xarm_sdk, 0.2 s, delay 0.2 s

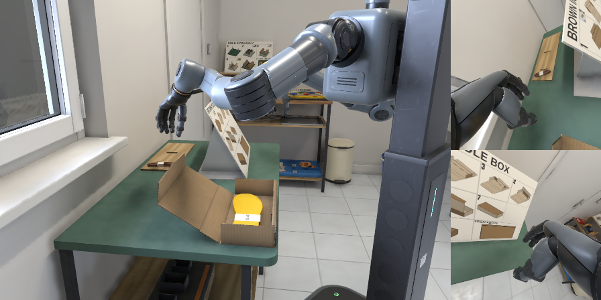R 503 -145 204, -1 0 -100, 100 0 -1, 60, tips 16 8 124, 27 85 125, 6 85 125, -16 85 121. L 522 382 207, 1 10 -99, -99 11 0, 41, tips 17 -18 124, 26 -76 124, 6 -76 125, -15 -76 121. Base. Camera -429 1051 489, 69 -66 -29, -69 -72 -1
right.set_servo_cartesian([503.3, -144.9, 204.0, -179.4, 0.0, 89.9])
right.set_gripper_position(532)
right.move_thumb(16.4, 8.4, 123.5)
right.move_index(27.0, 85.0, 124.6)
right.move_middle(5.6, 84.9, 124.9)
right.move_ring(-16.1, 85.5, 120.5)
left.set_servo_cartesian([522.1, 382.1, 206.7, 180.0, 6.0, -96.5])
left.set_gripper_position(366)
left.move_thumb(17.0, -18.0, 123.6)
left.move_index(26.2, -75.8, 124.4)
left.move_middle(5.6, -75.8, 124.8)
left.move_ring(-15.2, -76.3, 121.0)
base.move(0.0, 0.0, 0.0)

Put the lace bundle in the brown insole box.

right.set_servo_cartesian([500.7, -144.7, 205.5, -179.6, 0.0, 89.9])
right.set_gripper_position(534)
right.move_thumb(16.5, 8.0, 123.5)
right.move_index(26.8, 85.2, 124.6)
right.move_middle(5.6, 85.1, 124.9)
right.move_ring(-15.9, 85.7, 120.5)
left.set_servo_cartesian([519.7, 382.2, 208.2, 180.2, 6.0, -96.5])
left.set_gripper_position(365)
left.move_thumb(16.7, -18.2, 123.8)
left.move_index(26.3, -75.4, 124.9)
left.move_middle(5.6, -75.1, 124.0)
left.move_ring(-15.6, -75.8, 120.9)
base.move(24.3, 0.0, -0.1)
